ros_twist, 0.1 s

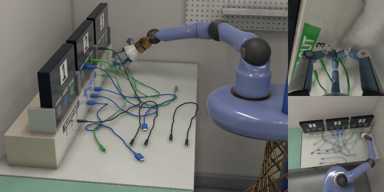R 679 -414 839, 78 1 -63, -63 -1 -78, 8, tips 0 -10 131, 12 5 132, -12 5 132. Base. Camera 300 1646 1645, 10 -90 -42, -99 -12 1

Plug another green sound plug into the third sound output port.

twist: {linear: {x: 0.000, y: 0.000, z: 0.000}, angular: {x: 0.00, y: 0.00, z: 0.00}}
gripper: {position: 0.000}
thumb: {thumb_x: 0.000, thumb_y: 0.000, thumb_z: 0.000}
index: {index_x: 0.000, index_y: 0.000, index_z: 0.000}
middle: {middle_x: 0.000, middle_y: 0.000, middle_z: 0.000}
cmd_vel: {linear: {x: 0.000, y: 0.000}, angular: {z: 0.00}}
